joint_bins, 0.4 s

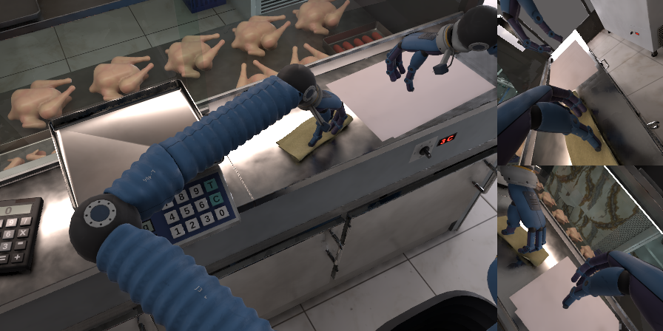R joints 98 64 -69 123 72 -77 45, 669 -277 134, 8 2 -100, 96 26 9, 30, tips 15 19 145, 23 64 142, 6 64 142, -11 65 137. L joints 107 30 -93 104 98 -53 -3, 688 -70 23, 0 2 -100, -23 97 2, 55, tips 15 -6 144, 23 -77 142, 6 -76 142, -11 -77 138. Torso joints 230. Camera 46 425 898, 57 -26 -78, -44 -90 -2

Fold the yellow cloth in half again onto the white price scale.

128 128 128 128 128 128 128 66 128 128 128 128 128 128 128 128 128 128 128 128 126 125 133 117 136 122 114 121 128 128 128 128 128 128 128 128 128 128 128 128 128
